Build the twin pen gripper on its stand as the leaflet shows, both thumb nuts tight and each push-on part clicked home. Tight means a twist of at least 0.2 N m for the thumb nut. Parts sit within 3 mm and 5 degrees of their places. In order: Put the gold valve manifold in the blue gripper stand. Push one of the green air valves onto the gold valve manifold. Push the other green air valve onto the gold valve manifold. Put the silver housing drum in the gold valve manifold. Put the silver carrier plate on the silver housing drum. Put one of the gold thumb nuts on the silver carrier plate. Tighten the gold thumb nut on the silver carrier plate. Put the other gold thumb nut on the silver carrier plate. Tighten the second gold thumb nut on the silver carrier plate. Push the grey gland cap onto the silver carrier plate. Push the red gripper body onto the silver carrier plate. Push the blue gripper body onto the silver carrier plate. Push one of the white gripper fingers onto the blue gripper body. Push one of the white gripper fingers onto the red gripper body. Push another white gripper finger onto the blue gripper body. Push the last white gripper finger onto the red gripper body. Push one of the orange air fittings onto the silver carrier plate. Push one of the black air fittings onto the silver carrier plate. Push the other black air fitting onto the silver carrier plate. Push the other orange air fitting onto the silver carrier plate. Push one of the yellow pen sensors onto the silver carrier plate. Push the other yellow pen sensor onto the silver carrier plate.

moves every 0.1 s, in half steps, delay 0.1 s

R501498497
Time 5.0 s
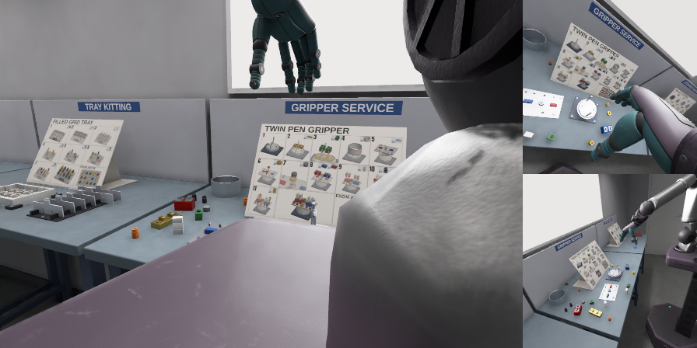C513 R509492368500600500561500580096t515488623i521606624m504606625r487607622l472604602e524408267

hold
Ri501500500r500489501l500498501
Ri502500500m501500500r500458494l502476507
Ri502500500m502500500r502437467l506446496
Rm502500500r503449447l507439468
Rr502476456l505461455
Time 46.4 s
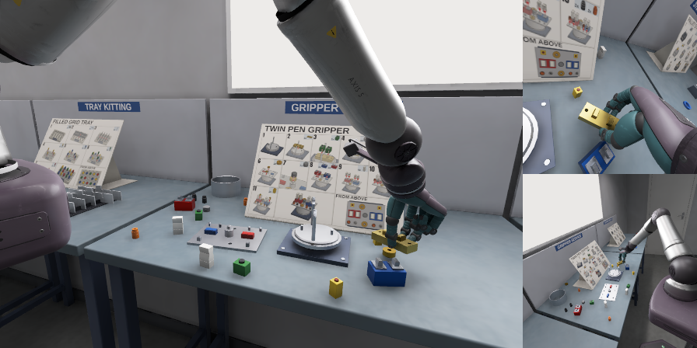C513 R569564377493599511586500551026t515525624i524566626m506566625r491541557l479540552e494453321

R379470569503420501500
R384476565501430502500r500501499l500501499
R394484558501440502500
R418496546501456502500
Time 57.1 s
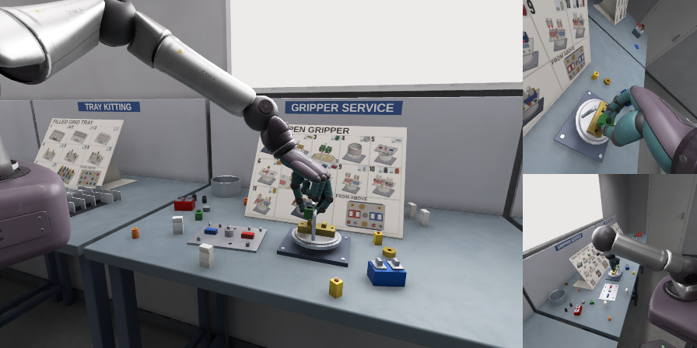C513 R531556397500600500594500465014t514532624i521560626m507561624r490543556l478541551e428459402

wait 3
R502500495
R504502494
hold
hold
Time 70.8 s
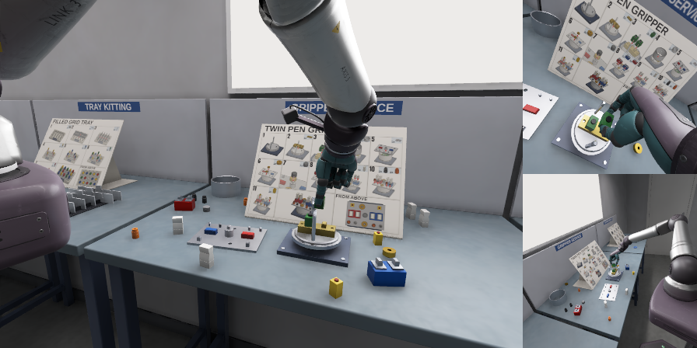C513 R536550395483598506533500594011t516530624i516566625m506545562r490542556l478542551e495465297

R507532495499504498500
R499514498
hold
hold
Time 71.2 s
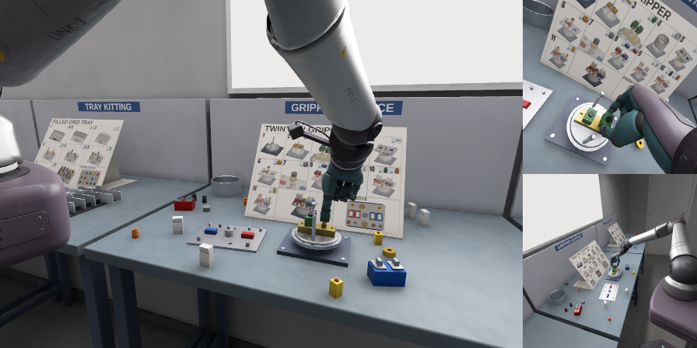C513 R539557394484598506536500593011t516530624i516566625m506545562r490542556l478542551e496469297

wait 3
R496498500
R494496502
hold
hold
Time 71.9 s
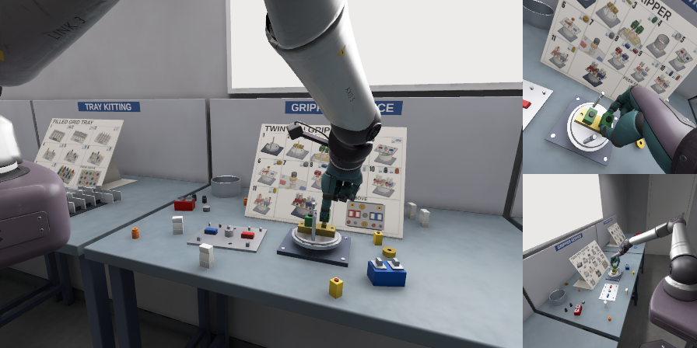C513 R539557394484598506536500593011t516530624i516566625m506545562r490542556l478542551e496469297

R497498499
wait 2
R497502499500496500500
R496506500
R497510499500496500500
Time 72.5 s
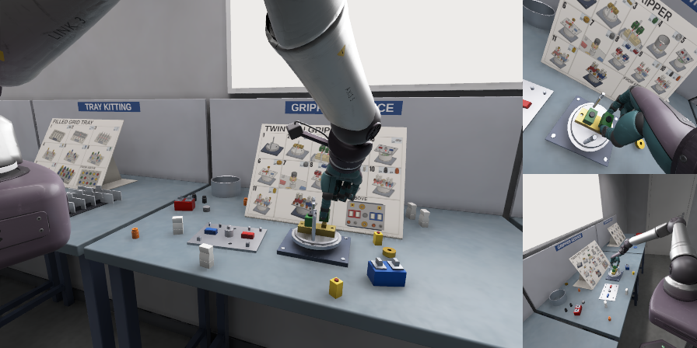C513 R538557394484598506535500594011t516530624i516566625m506545562r490542556l478542551e496469297

R498510501
R498510501
R498510501
hold
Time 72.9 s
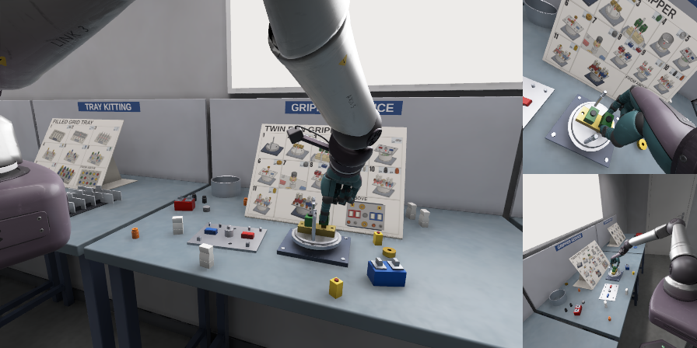C513 R538559394483598506534500594011t516530624i516566625m506545562r490542556l478542551e497471297

hold
hold
R496506500
R496508500
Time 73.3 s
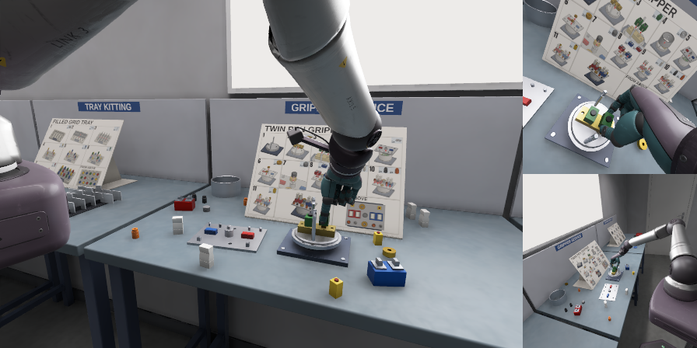C513 R539560394484598506534500594011t516530624i516566625m506545562r490542556l478542551e497471297

R496512500
R497514499
R497516499
R497518499
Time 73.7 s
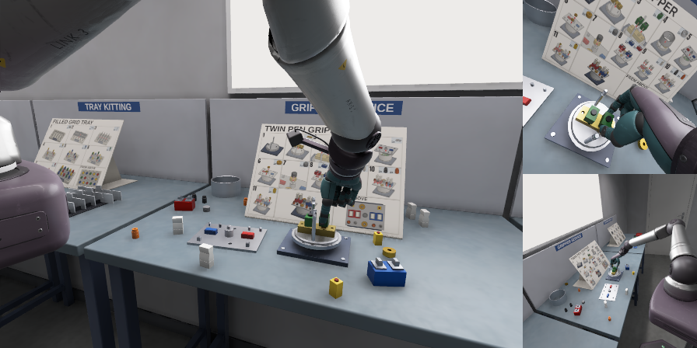C513 R539560394484598506534500594011t517530624i516566625m506545562r490542556l478542551e497471297

R496522500
R496524500
R496524500t502535484r500501500
R496518500
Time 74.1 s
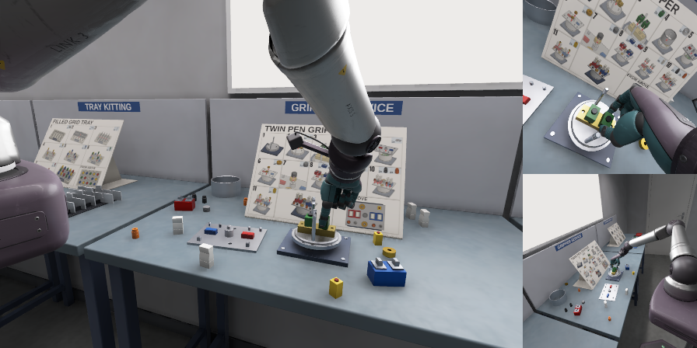C513 R539562394484598506535499594011t517529624i516565625m506545562r490542556l478542551e498472297

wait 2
R496506500t502532487i505469487
R497496499t501523492i503478492
R497496499t500508498i501492498
Rt500499500i500501500
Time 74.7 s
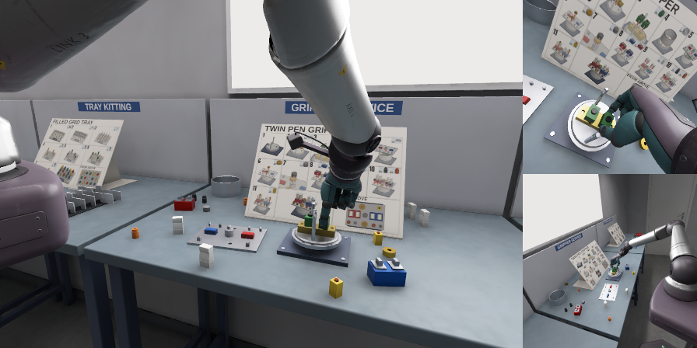C513 R539562394484598506534500594011t517529624i515566625m506545562r490543556l478542551e498472297

Rt501497500i501503500
R497496499t500497500i500503500
R497488499
R496478502i500501500
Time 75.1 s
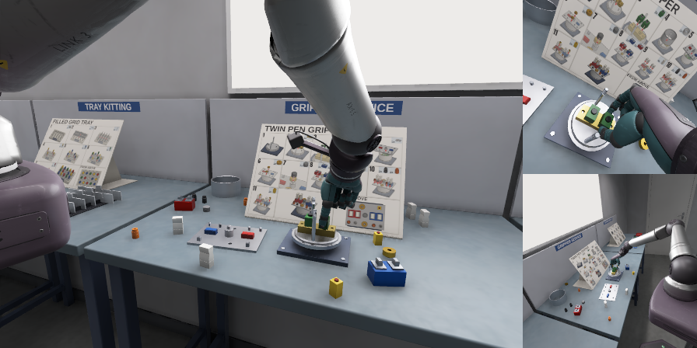C513 R539561394484598506534500594015t517526624i516568625m506545562r490543556l478542551e498472297

R496470502t499497500i500499500m500499505r500500503l500499501
R496470502t498505500i500497500m500499512r500497510l501497509
R497476499t498504500
R497486499i500497500
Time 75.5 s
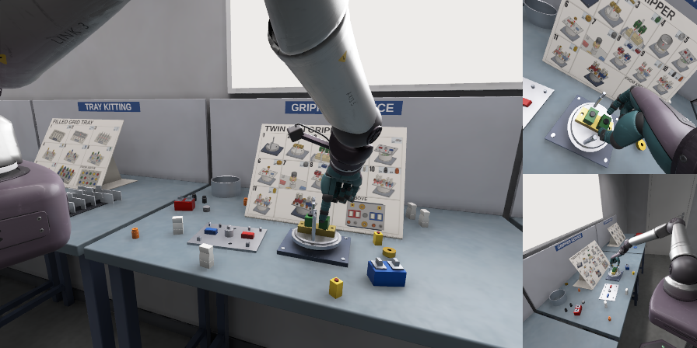C513 R539557394484598506534500594016t516525624i515568625m506543568r490542560l478540553e497469297

Rt499504500i499497500
Ri500497500
Rt500504500i500497500
R497500499t500504500i500496500
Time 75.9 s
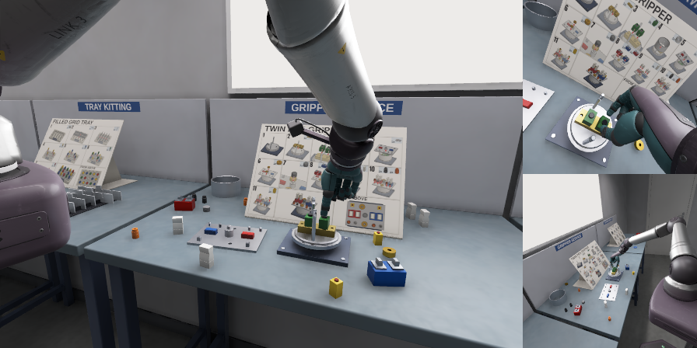C513 R539556394483598506534500594009t515531624i515565625m506544574r490540566l479539560e496468297

Rt500504500
Rt500504500i500496500
R497500499t500504500i500496500
R497502499t500504500i501496500
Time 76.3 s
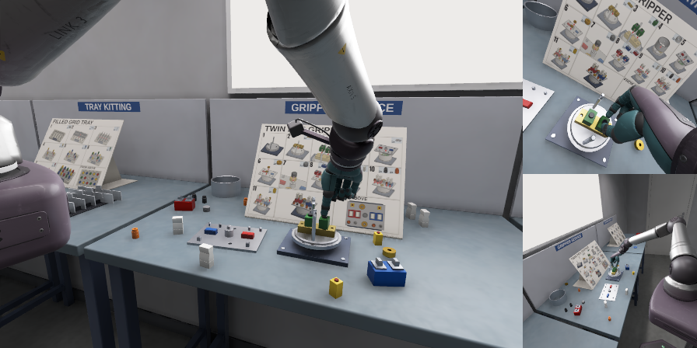C513 R539556394484598506534500594002t515535624i515561625m506544574r490540566l479539560e496469297

Rt500504500i501496500
Rt500504500i501496500
R498502501t500504500i500496500
R498506501t500504500i500496500
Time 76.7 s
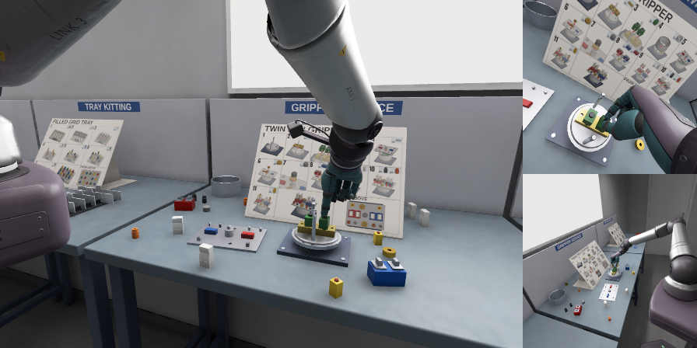C513 R539557394484598506534500594000t515540624i517556625m506544574r490540566l479539560e496469297

R498510501i500496500
R497512499t500505498i501495498
R497518499t501514495i502487495m500500497r500500497l500501498
R497522499t502522491i504480491l501500497
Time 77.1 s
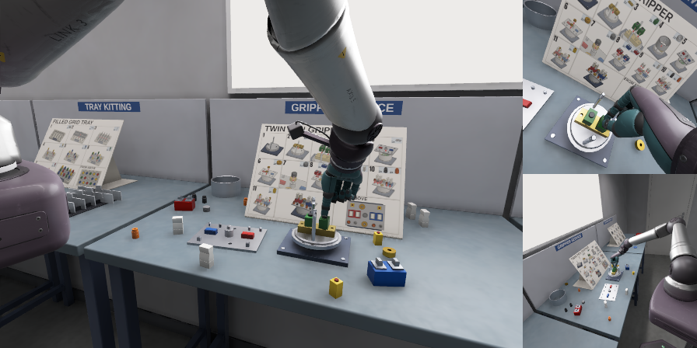C513 R539557394484598506534500594000t516541625i516553626m506544574r490540566l479539560e497469297

R497526499t502523490i504479490m500500497r500500497l501500497
R496528500m500500497r500500497l501500497
Ri504480491m500500497r500500497
Rm500500497r500500497l500500498
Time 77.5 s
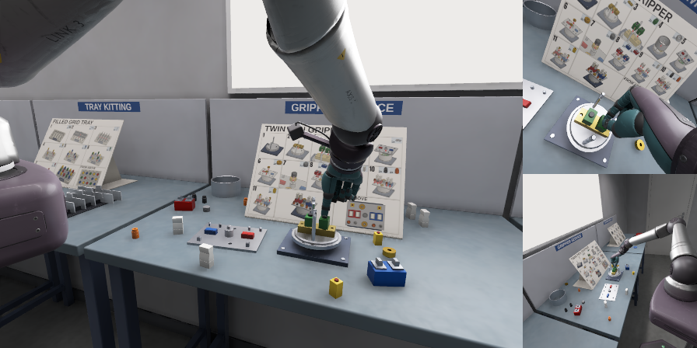C513 R539557394484598507535499594000t516542624i517552625m506544571r490540562l479539556e497470297

R496520500498498501500m500500497r500500497l500500498
R496512500m500500497l500500498
R496502500m500500497r500501497l500501498
R496494500m500500497
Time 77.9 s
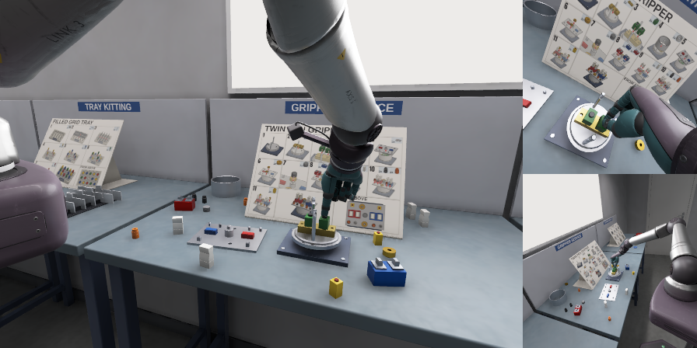C513 R539557394484598506534499594000t516543624i517552625m506544567r490540559l479539554e497470297

R496492500l500501499
Rm500501498r499501499l500501499
hold
Rm500501499r500501499l500501499
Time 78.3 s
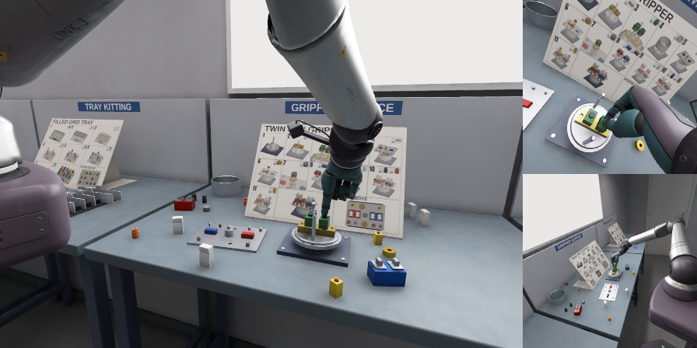C513 R539556394483598506534500594000t515543624i517552625m506544564r490541557l479540552e497469297

Rr500502499l500501499
R497496499
R497484499e498498494
R497472499
R499464498t502518493i503484493m500500499r500501499
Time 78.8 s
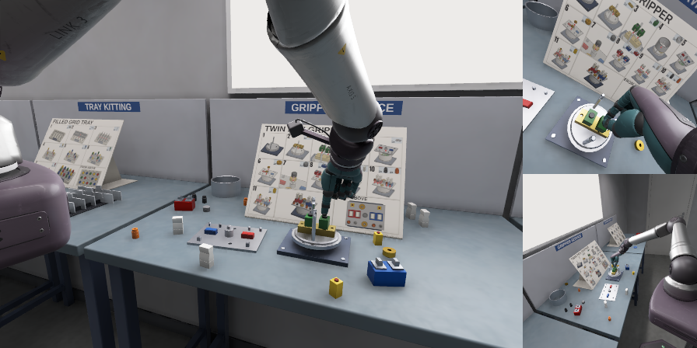C513 R539556394484598506534500594000t515543624i517552625m506545563r490543556l478542551e496468297

R497466499t501509497i502493497m500501497r500501498l500501498
R497476499t500503498i501498499m500500499r500501499l500500499
Rt500502498m500499502r500499502l501499502
Ri500498499m500498505r500498504l501498504
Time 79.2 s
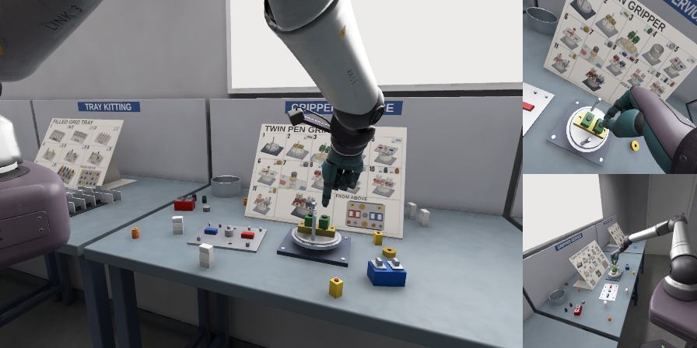C513 R539551394484598506534500594000t515543624i517553626m506546561r490544555l478542550e495466296

Rm500499505r500498504
Rr500499503l501499503
Rm500500502
Rt500494502i499510502m500500506r500500502
